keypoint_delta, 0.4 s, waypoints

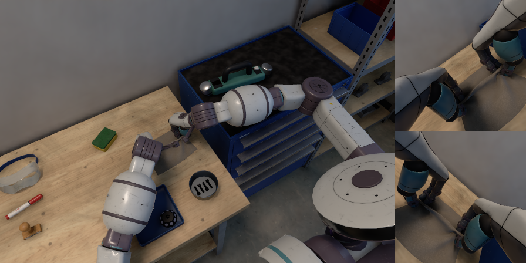R -99 1011 686, 0 100 1, -72 -1 69, 5, tips 21 42 153, 30 67 155, 6 68 154. L -221 1011 595, 0 100 0, 46 0 -89, 10, tips 21 -40 154, 30 -71 155, 6 -70 154. Camera 1032, -3 82 57, 100 3 0

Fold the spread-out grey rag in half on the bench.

R499505502497500501505500495t501509500i500493500m500494500 L499504501496500509505500491t500490499i500509500m500508500
